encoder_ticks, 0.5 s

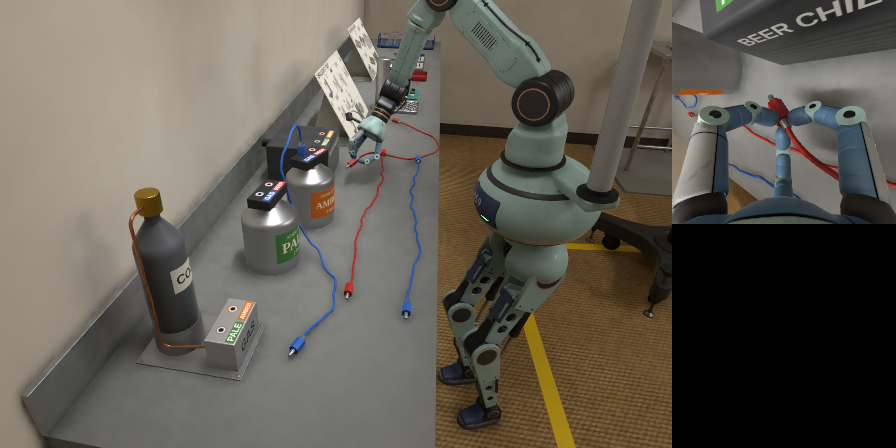R joints 51 44 112 74 46 31, 416 -270 898, 55 36 -76, -63 -42 -65, 14, tips 0 -15 131, 13 6 132, -14 7 132. Torso joints 316. Base. Camera 687 1077 1516, -13 -84 -53, -99 15 1
2627,2543,3321,2890,2576,2395,14,0,-15,131,13,6,132,-14,7,132,316,0,0,2048

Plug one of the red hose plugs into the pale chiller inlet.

2603,2471,3336,2841,2527,2437,0,0,-9,127,-1,0,122,0,-1,121,316,0,0,2048
